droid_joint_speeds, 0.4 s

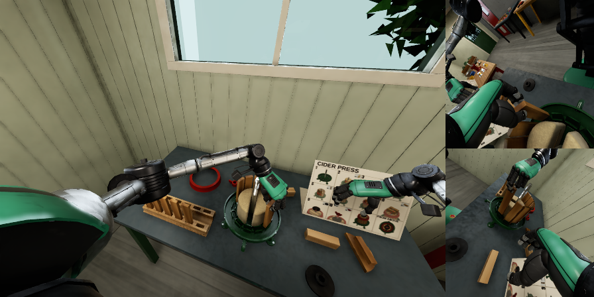R joints 55 32 -40 46 86 -84 -83, 563 -265 271, 0 0 -100, 13 99 0, 65, tips 15 6 124, 21 87 126, 4 87 126, -13 87 122, -27 89 109. L joints 58 24 -67 74 95 -73 -81, 463 3 267, 10 -7 -99, 46 89 -1, 8, tips 15 -35 125, 23 -59 125, 5 -58 125, -10 -43 56, -22 -42 51. Torso joints 435. Base. Camera 82 35 771, 75 32 -58, 39 -92 0

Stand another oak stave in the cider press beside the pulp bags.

[0.00, 0.00, 0.00, 0.01, 0.00, 0.00, 0.00, 0.33, 0.000, 0.000, 0.000, 0.000, 0.000, 0.000, 0.000, 0.000, 0.000, 0.000, 0.000, 0.000, 0.000, 0.000, 0.000, 0.00, 0.00, 0.00, -0.01, 0.00, 0.00, -0.01, 1.00, -0.003, 0.000, 0.000, 0.000, 0.000, 0.000, 0.001, 0.001, -0.002, 0.000, 0.000, 0.000, 0.000, 0.000, 0.000, 0.000, 0.000, 0.000, 0.000]
